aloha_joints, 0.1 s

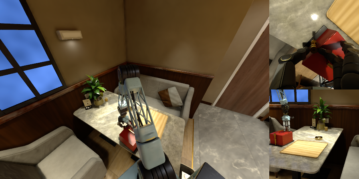R joints 18 46 4 118 -10 16 120, 599 -135 163, 0 0 -100, -57 -82 0, 27, tips 0 -26 176, 30 94 177, 0 24 177, -30 95 176. Torso joints 667. Base. Camera 12 150 1089, 67 -50 -55, -60 -80 0
[0.310, 0.807, 0.075, 2.062, -0.181, 0.280, 2.090, 0.18, 0.000, -0.026, 0.176, 0.030, 0.094, 0.177, 0.000, 0.024, 0.177, -0.030, 0.095, 0.176, 0.667, 0.000, 0.000, 0.000]

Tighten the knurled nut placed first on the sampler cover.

[0.309, 0.807, 0.074, 2.062, -0.182, 0.280, 2.089, 0.21, 0.000, -0.029, 0.176, 0.030, 0.101, 0.174, 0.000, 0.026, 0.177, -0.030, 0.102, 0.173, 0.667, 0.000, 0.000, 0.000]
